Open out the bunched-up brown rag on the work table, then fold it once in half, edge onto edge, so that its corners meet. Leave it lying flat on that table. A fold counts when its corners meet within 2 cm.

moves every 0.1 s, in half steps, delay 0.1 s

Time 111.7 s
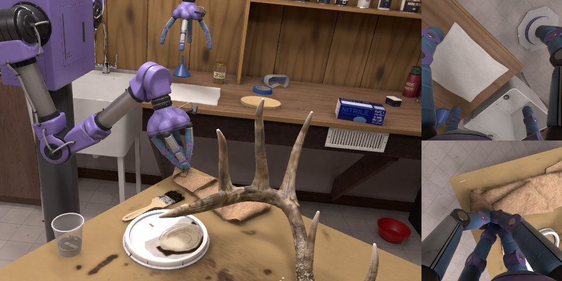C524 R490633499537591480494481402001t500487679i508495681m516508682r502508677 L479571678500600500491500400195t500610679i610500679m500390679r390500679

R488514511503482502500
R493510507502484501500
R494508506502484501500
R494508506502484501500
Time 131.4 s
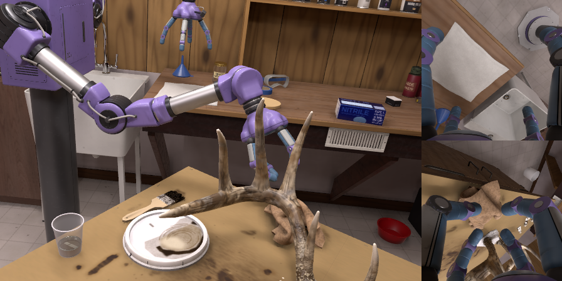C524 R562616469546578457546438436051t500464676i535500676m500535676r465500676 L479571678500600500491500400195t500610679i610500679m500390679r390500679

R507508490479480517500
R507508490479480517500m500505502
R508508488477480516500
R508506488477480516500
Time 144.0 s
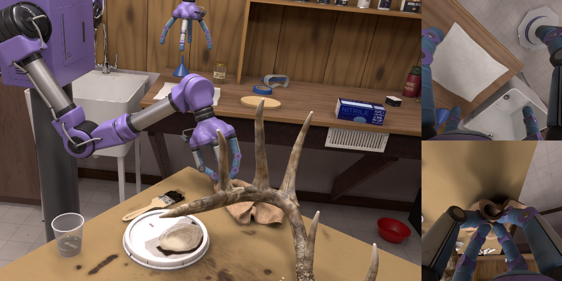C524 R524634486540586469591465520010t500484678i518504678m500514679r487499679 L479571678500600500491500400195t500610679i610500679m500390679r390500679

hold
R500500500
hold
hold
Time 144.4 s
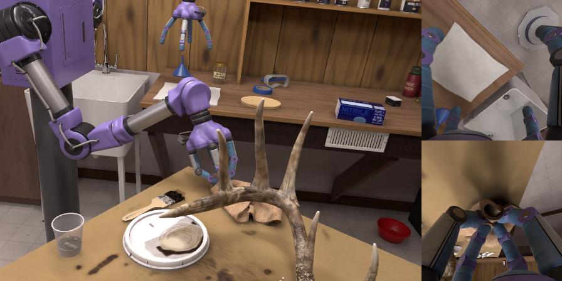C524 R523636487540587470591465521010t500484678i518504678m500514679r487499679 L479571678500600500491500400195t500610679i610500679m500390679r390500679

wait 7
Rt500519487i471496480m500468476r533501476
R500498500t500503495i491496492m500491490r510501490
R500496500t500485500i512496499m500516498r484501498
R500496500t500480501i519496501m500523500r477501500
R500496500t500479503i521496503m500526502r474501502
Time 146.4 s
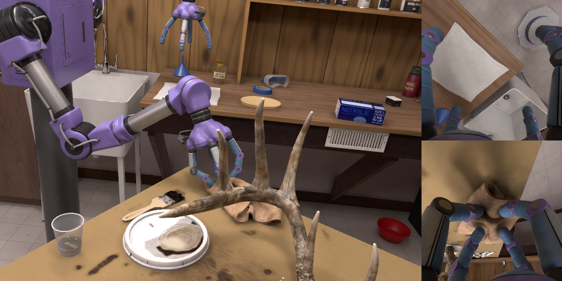C524 R523635487540587470591465521040t500469676i528500676m500529675r471500676 L479571678500600500491500400195t500610679i610500679m500390679r390500679

R500498500t500499501i502500501m500502501r498500501
R499482502t500489503i512500504m500512504r488500504
R498464503t500470504i532500505m500532505r468500505
R497450505501504498500t500456502i546500503m500546503r454500503
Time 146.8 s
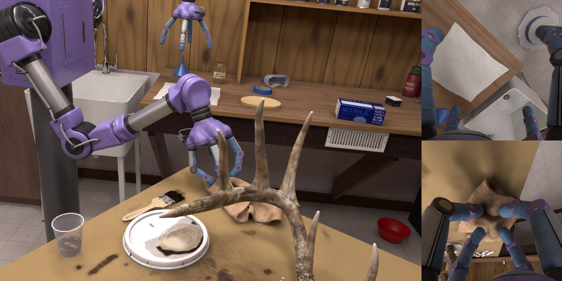C524 R522631487540587470591465521062t500458679i539500679m500540679r460500679 L479571678500600500491500400195t500610679i610500679m500390679r390500679

R498446503504508498500t500464500i541500500m500540500r460500500
R502460504509516494500t500478498
R507480504514524490500
R508492505516526486500
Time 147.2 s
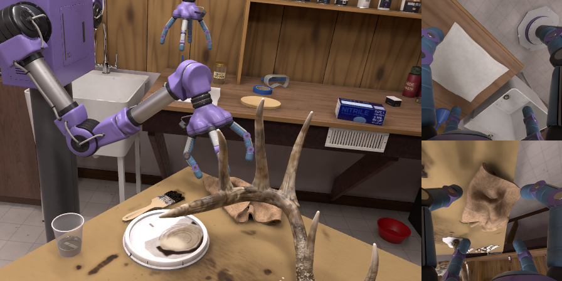C524 R523623488541586471591460508138t500421679i579500679m500579679r421500679 L479571678500600500491500400195t500610679i610500679m500390679r390500679

R509492504516528486500
R509492504516528486500
R508494505516526486500
R508494505516526486500
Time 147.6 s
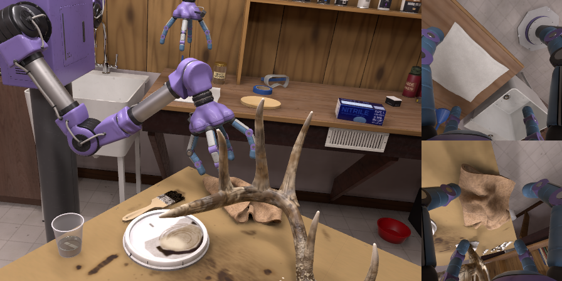C524 R525621489544585472586451485140t500420679i580500679m500580679r420500679 L480571678500600500491500400195t500610679i610500679m500390679r390500679

R508492505515528488500
R509492504515528488500
R509492504516526486500
R509492504516526486500
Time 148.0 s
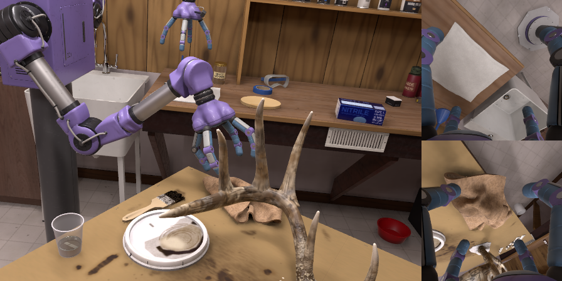C524 R527620490546584473575446462140t500420679i580500679m500580679r420500679 L479571678500600500491500400195t500610679i610500679m500390679r390500679

R508492505514528485500
R508494505514528485500
R508494505516526486500
R508494505516526486500
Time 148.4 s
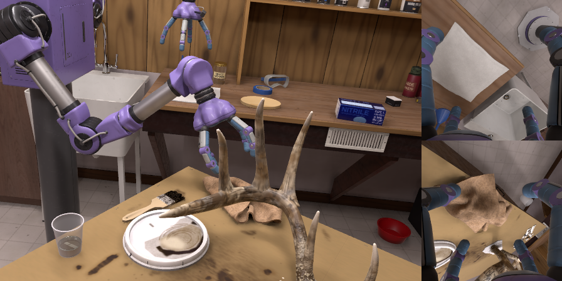C524 R529618491549583473560445442140t500420679i580500679m500580679r420500679 L479571678500600500491500400195t500610679i610500679m500390679r390500679

R508492505516526486500
R508492505516526486500
R508492505515528488500
R508494505515528488500
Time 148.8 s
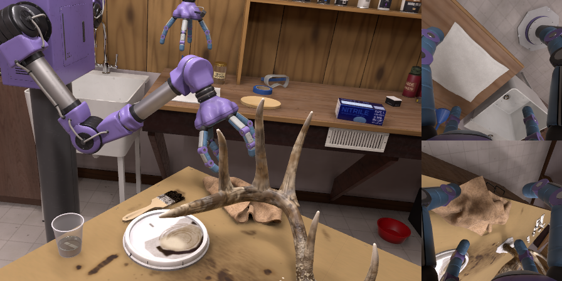C524 R531616492551581472541448425140t500420679i580500679m500580679r420500679 L479571678500600500491500400195t500610679i610500679m500390679r390500679

R508494505514528485500
R509494504514526485500
R508492505516526486500
R508492505516528486500
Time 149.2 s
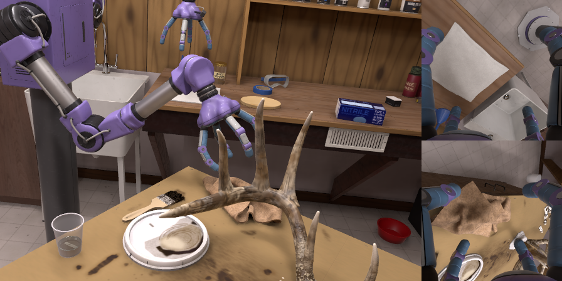C524 R533615493554579471519455413140t500420679i580500679m500580679r420500679 L480571678500600500491500400195t500610679i610500679m500390679r390500679

R508494505516528486500
R508494505515526488500
R508494505513524487500
R507494504511520490500
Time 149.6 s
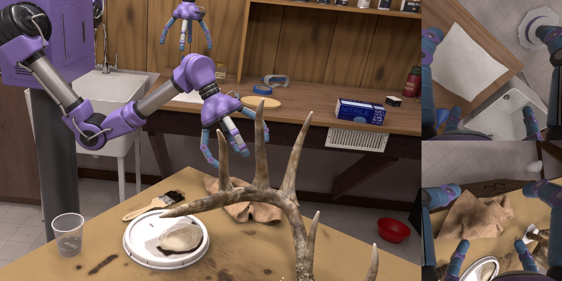C524 R535613494555577469497464407140t500420679i580500679m500580679r420500679 L480571678500600500491500400195t500610679i610500679m500390679r390500679

R505496503507514493500
R502498501503508495500
R500500500501502498500
R500500500
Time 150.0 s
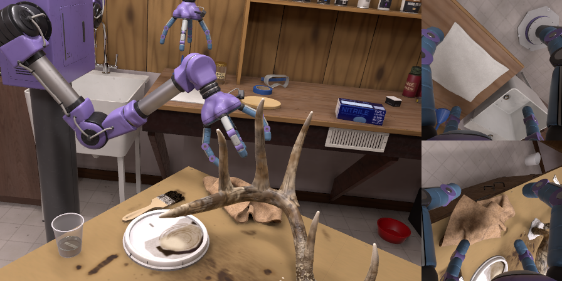C524 R535613495556576468489468406140t500420679i580500679m500580679r420500679 L479571678500600500491500400195t500610679i610500679m500390679r390500679

hold
Rt500506500i496500500m500495500r504500500
R501502498499494502500t500513500i489500500m500488500r511500500
R502504497499486502500i489500500m500488500r511500500
R500508496498476503500t500511500i488500500m500488500r512500500
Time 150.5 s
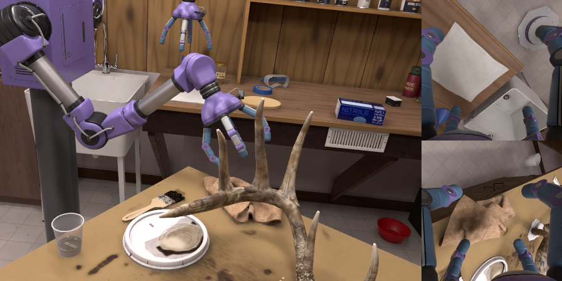C524 R536613495556577469493467406125t500428679i574500679m500573679r426500679 L479571678500600500491500400195t500610679i610500679m500390679r390500679

R502510494495470504500t500511500i488500500m500488500r512500500
R503510495495468504500t500511500i488500500m500488500r512500500
R503510495497466505500t500512500i488500500m500488500r512500500
R504510493498466503500t500512500i487500500m500488500r512500500
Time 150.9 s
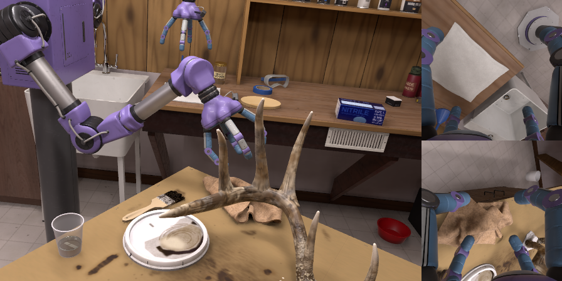C524 R536615494559578479514464408098t500442679i560500679m500559679r440500679 L480571678500600500491500400195t500610679i610500679m500390679r390500679

R503510492498466503500t500512500i487500500m500488500r513500500
R503510492497466505500t500510500i487500500m500488500r513500500
R504510493497466505500t500506499i491500498m500491498r509500498
R504510493497466505500t500503500i496500500m500497500r504500500
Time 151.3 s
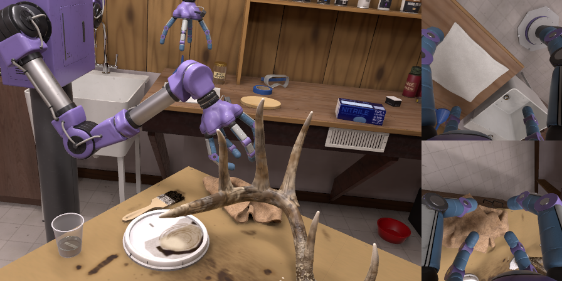C524 R537617493561579492538462415070t500456679i546500679m500545679r454500679 L479571678500600500491500400195t500610679i610500679m500390679r390500679

R504510493495466504500t500506498i490500497m500491497r509500497
R504510493495466504500t500513495i481500493m500482493r519500493
R504510493497466505500t500502499i496500499m500497499r504500499
R504510493497466505500t500496502i506500502m500506502r494500502
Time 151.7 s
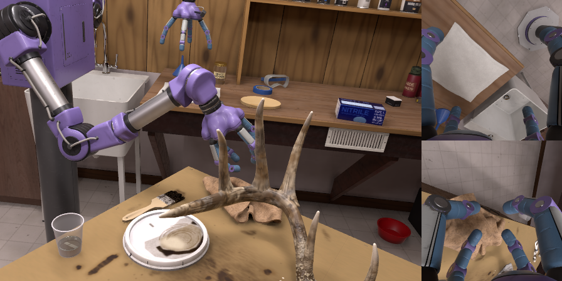C524 R538620492558581504559461429048t500465676i532500675m500533674r468500675 L479571678500600500491500400195t500610679i610500679m500390679r390500679

R504510493497466505500t500492504m500511505
R504510493497466505500
R504512493498468503500
R506518494496470502500r499500501
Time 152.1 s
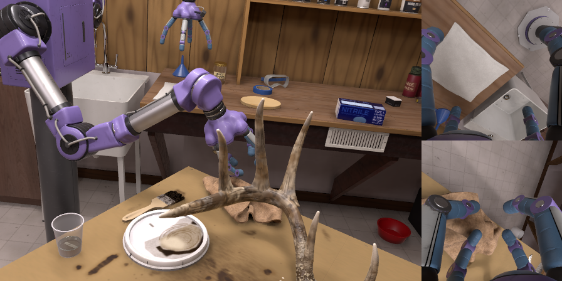C524 R538622491553583516576462447064t500458679i541500678m500542679r458500678 L479571678500600500491500400195t500610679i610500679m500390679r390500679

R507528497496474502500
R507536500498484503500
R504536500499494502500
R503534502
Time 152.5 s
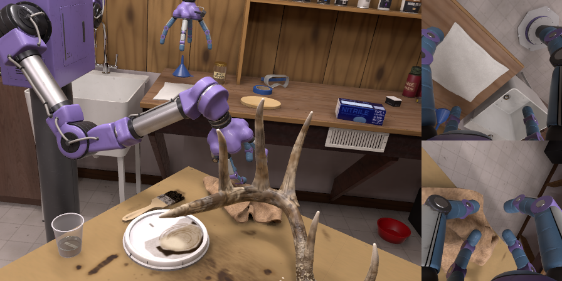C524 R540628491548585522584463461064t500458679i542500678m500542679r457500679 L479571678500600500491500400195t500610679i610500679m500390679r390500679

R503532502
R503532502500500500500
R503530502
R503522502
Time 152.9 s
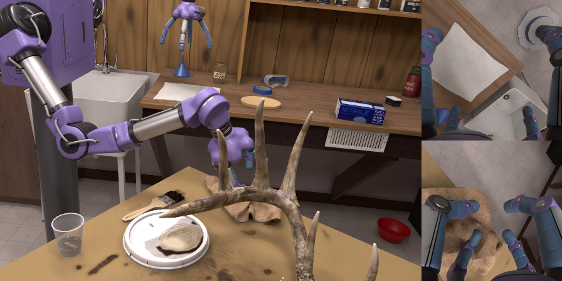C524 R540634491548585522584462461064t500458679i542500678m500542679r460501678 L479571678500600500491500400195t500610679i610500679m500390679r390500679

hold
Rr494497502
hold
Rr492496503
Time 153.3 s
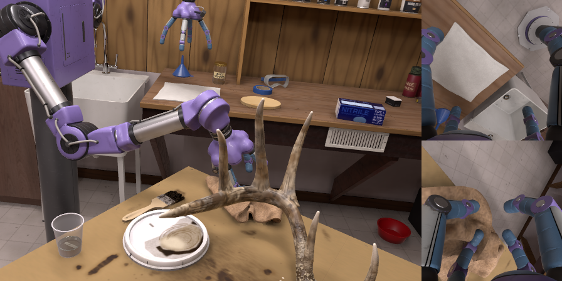C524 R541635491548585521584462461064t500458679i542500678m500542679r462502677 L479571678500600500491500400195t500610679i610500679m500390679r390500679

Rr491496503
R501510503499500497500
R500510504492500495500r490495504
R498508506488500492500r490496504
R498508506488500492500r489496504
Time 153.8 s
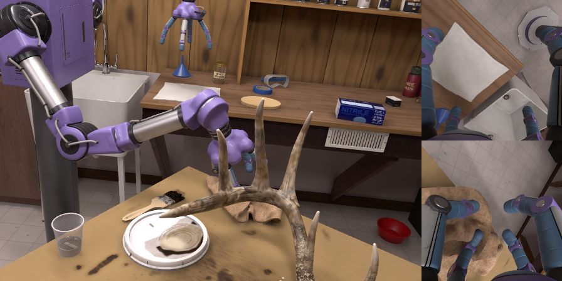C524 R541635492550585516583458463064t500458679i542500678m500542679r460501678 L479571678500600500491500400195t500610679i610500679m500390679r390500679

R498508503487500494500r490496503
R498506503489500495500
R499506502493500496500r491496502
R498506499
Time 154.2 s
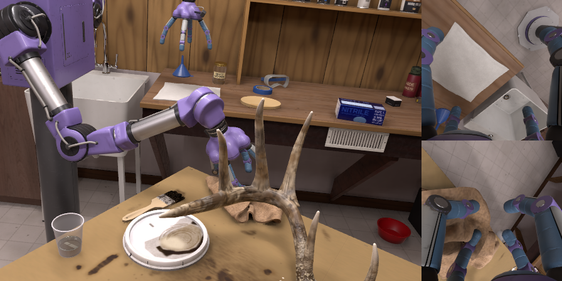C524 R541635492554584509581451468064t500458679i542500678m500542679r457500680 L479571678500600500491500400195t500610679i610500679m500390679r390500679

hold
hold
R497506498t500505500i496500501m500495500r504499500
Rr506500500
R495508497t500505500i496500500m500495500r507500499
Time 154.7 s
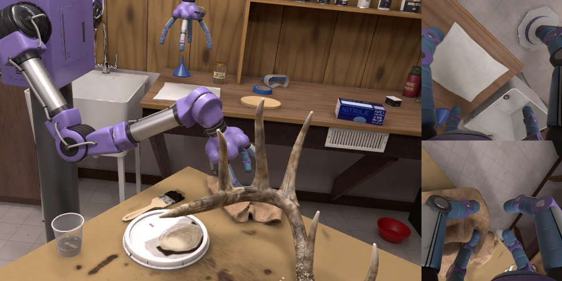C524 R540636492555583508581450468060t500461679i540500679m500540679r458501679 L479571678500600500491500400195t500610679i610500679m500390679r390500679

Rt500505500i494500500m500495500r506499500
R497506498t500505500i494500500m500495500r506498500
R497506498t500505500m500495500r505498500
R497506498t500505500i494500500m500495500r505498500
